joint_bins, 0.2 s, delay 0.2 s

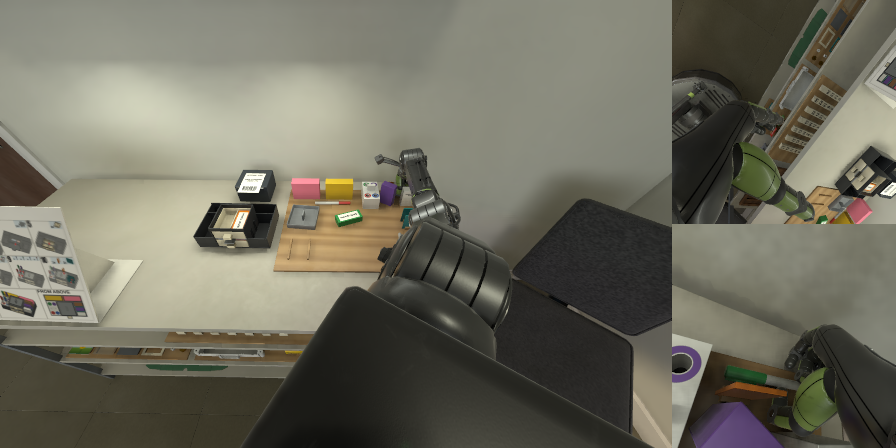R joints 5 54 43 42 22 -58 20, 245 -828 12, -2 7 -100, 24 -97 -7, 13, tips 17 27 106, 18 67 107, 6 43 74, -10 40 66, -22 39 60. L joints 53 77 -61 121 96 -51 137, 427 190 206, 28 -93 -24, -11 -28 95, 96, tips 15 12 123, 21 -106 124, 4 -106 125, -13 -107 122, -28 -104 102. Torso joints 452. Base. Head -58 47. Camera 63 -69 620, 36 -58 -73, -85 -53 0

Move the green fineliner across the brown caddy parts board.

128 128 128 128 128 128 128 35 128 128 128 128 128 128 128 128 128 128 128 128 128 128 128 128 128 128 128 128 128 128 255 128 128 128 128 128 128 128 128 128 128 128 128 128 128 128 128 128 128 128 128 128
